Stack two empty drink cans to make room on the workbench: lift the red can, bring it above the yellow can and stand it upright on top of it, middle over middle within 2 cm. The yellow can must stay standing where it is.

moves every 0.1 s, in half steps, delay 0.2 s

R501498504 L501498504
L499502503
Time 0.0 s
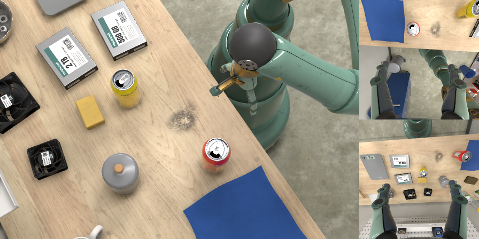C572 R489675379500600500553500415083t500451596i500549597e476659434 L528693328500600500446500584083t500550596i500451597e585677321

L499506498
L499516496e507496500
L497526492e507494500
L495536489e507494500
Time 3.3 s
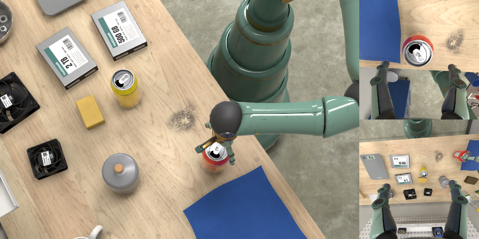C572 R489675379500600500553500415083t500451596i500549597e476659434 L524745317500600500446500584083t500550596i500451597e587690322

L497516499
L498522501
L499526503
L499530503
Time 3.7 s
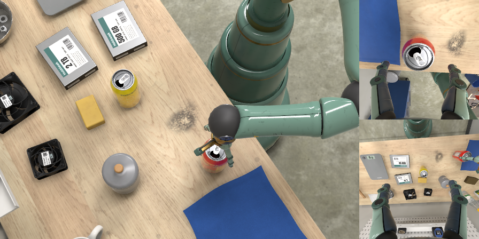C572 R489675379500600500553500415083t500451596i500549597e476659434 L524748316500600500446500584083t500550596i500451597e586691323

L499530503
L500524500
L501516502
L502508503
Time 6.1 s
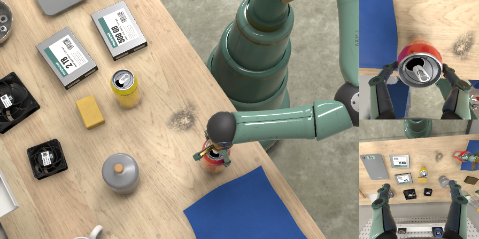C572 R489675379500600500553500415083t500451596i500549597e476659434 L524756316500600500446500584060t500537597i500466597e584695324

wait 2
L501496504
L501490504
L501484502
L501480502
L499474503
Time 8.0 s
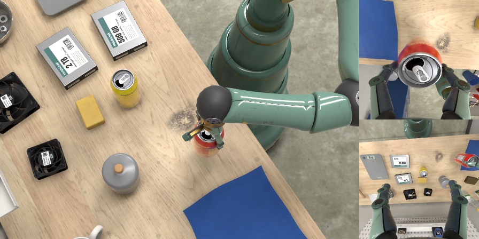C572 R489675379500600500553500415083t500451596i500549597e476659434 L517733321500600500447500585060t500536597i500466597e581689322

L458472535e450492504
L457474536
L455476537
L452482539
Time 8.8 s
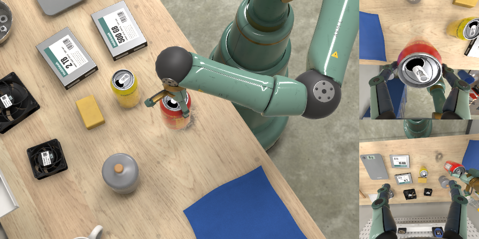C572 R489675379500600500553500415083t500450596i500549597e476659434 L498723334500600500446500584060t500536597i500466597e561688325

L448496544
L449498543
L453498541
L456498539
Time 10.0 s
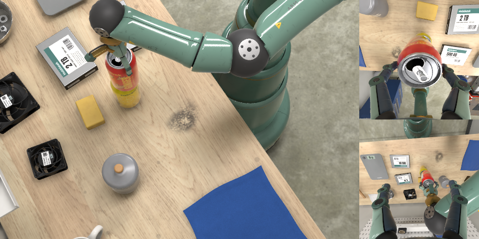C572 R489675379500600500553500415083t500450596i500549597e476659434 L470722356500600500446500584060t500536597i500466597e532685344

hold
hold
hold
hold
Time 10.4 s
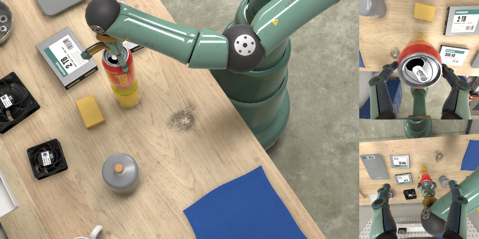C572 R489675379500600500553500415083t500450596i500549597e476659434 L468723357500600500447500584060t500536597i500466597e530685345

hold
L506500501
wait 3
L502500503
L502502503
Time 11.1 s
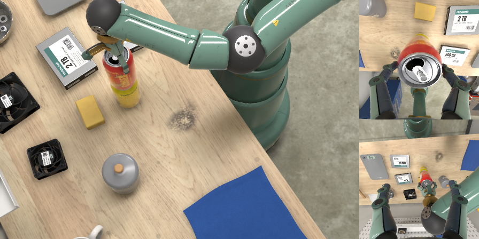C572 R489675379500600500553500415083t500450596i500549597e476659434 L469723357500600500446500584060t500536597i500466597e531685345

L502506503
L501506504
L501506504
L502506503
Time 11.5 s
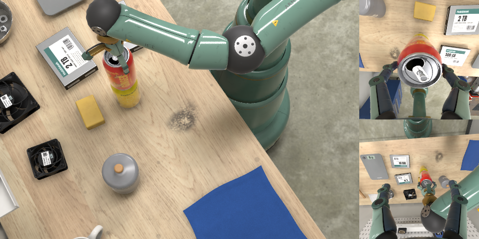C572 R489675379500600500553500415083t500450596i500549597e476659434 L468724357500600500446500584060t500536597i500466597e531686345

L504506502
L503504501
L503502501
L504502502
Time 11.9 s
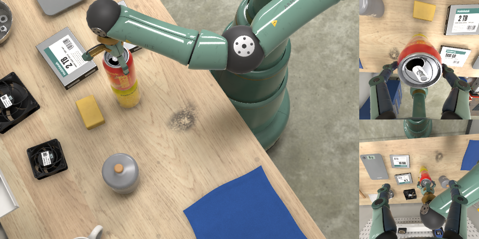C572 R489675379500600500553500415083t500450596i500549597e476659434 L468725358500600500446500584060t500536597i500466597e531687346

hold
L502500503
L502500503
hold
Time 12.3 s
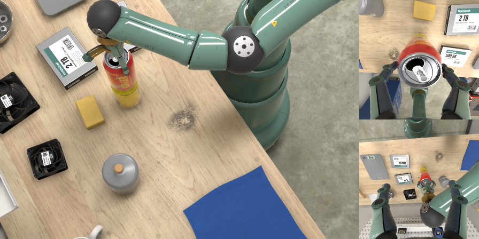C572 R489675379500600500553500415083t500450596i500549597e476659434 L468726358500600500446500584060t500536597i500466597e531687346

L504502502
hold
L504498502
hold
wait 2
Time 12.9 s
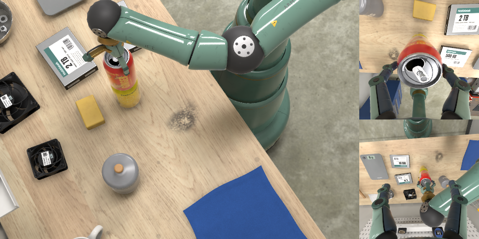C572 R489675379500600500553500415083t500450596i500549597e476659434 L468726358500600500446500584059t500536596i500466597e531687346

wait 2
Lt500491500i500513500
Lt500496500i500506500
Lt500501500i500499500
Lt500503500i500497500
Lt500504500i500496500
Lt500510500i500487500
L501498502t500510500
Lt500508500
Lt500503500
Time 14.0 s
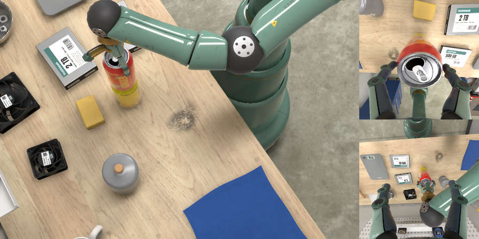C572 R489675379500600500553500415083t500451596i500549597e476659434 L468726358500600500446500584072t500542596i500460597e531687346

L504498502
hold
hold
L504494502
L504488502
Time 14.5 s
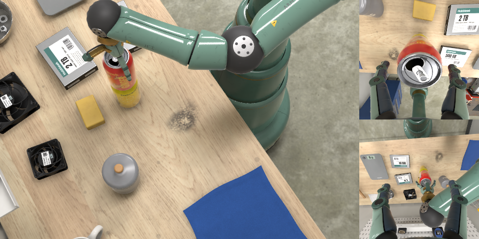C572 R489675379500600500553500415083t500450596i500549597e476659434 L468726358500600500446500584083t500550596i500451597e530687346

L502480503
L501474502
L499470503
L501466504
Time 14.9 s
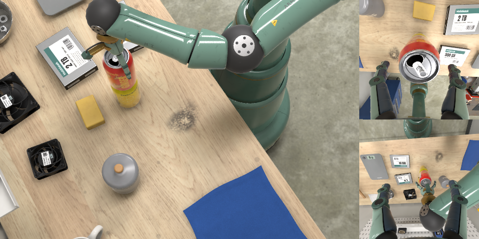C572 R489675379500600500553500415083t500450596i500549597e476659434 L468724358500600500446500584083t500550596i500451597e530686346

L502464503
L503464501
L505466497
L510468493
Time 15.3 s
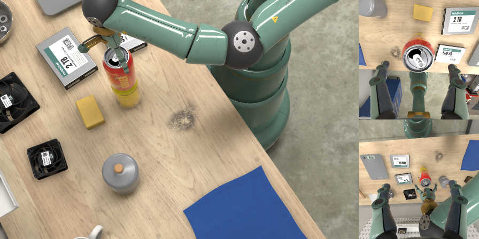C572 R489675379500600500553500415083t500450596i500549597e476659434 L468717358500600500446500584083t500550596i500451597e530683346

L517468486
L523470477
L528470467
L534470461e525478472
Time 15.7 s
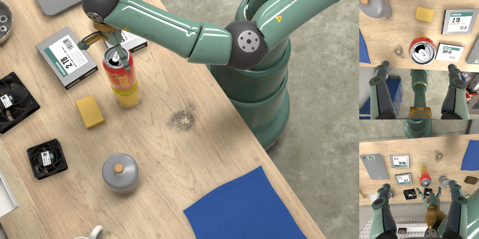C572 R489675379500600500553500415083t500450596i500549597e476659434 L469711356500600500446500584083t500550596i500451597e530680344

L543474453e538472463
L550478445e544480461
L553482446e550482463
L552486449e546484468
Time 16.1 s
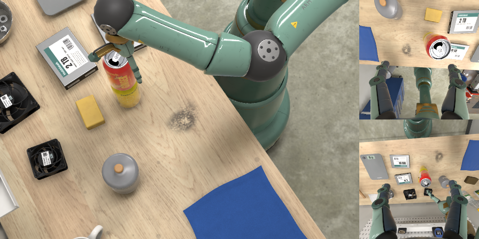C572 R489675379500600500553500415083t500450596i500549597e476659434 L477704346500600500446500584083t500550596i500451597e537676337

L551488450e546490472
L547490455
L539494465
L530494476
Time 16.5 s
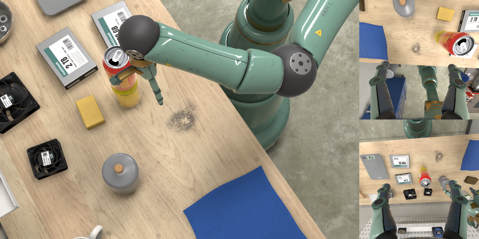C572 R489675379500600500553500415083t500450596i500549597e476659434 L488702334500600500446500584083t500550596i500451597e548673329

L517496489
hold
hold
hold
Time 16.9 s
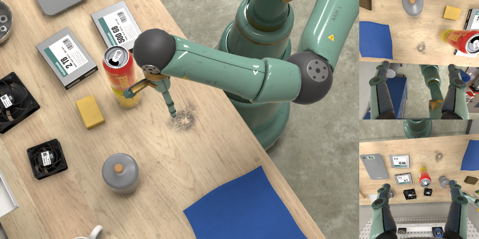C572 R489675379500600500553500415083t500450596i500549597e476659434 L493701329500600500446500584083t500550596i500451597e554673326

hold
L501498504
L499498506
hold
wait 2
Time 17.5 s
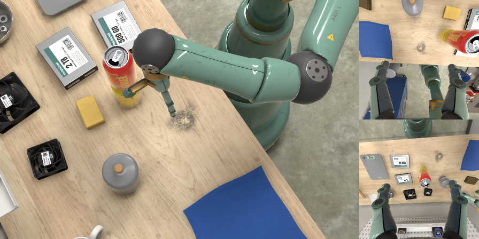C572 R489675379500600500553500415083t500450596i500549597e476659434 L492701329500600500446500584083t500550596i500451597e554673326

hold
hold
hold
hold
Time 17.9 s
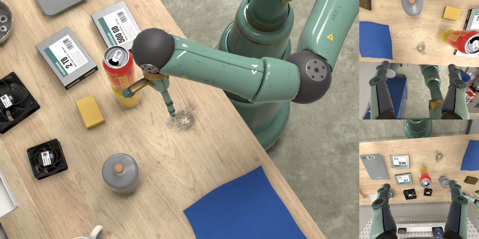C572 R489675379500600500553500415083t500450596i500549597e476659434 L492701329500600500446500584083t500550596i500451597e554673326

hold
hold
hold
hold
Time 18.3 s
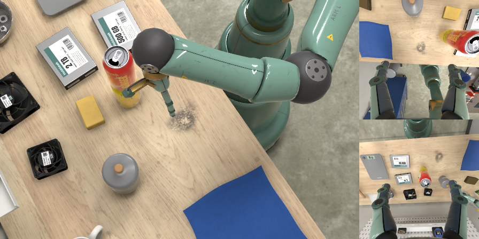C572 R489675379500600500553500415083t500450596i500549597e476659434 L492701329500600500446500584083t500550596i500451597e554673326

done
